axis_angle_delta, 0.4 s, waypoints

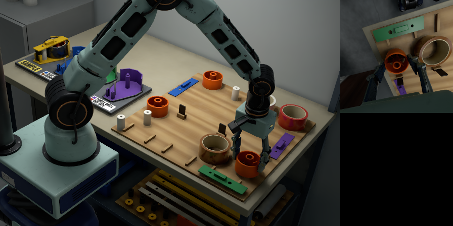R 403 -336 61, 10 1 -99, 0 100 1, 72. Base. Camera -630 -768 954, 67 47 -57, 61 -79 7

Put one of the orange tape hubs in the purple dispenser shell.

position: 0.6 3.0 7.5; gripper: 6.3
base: 0.0 0.0 0.0
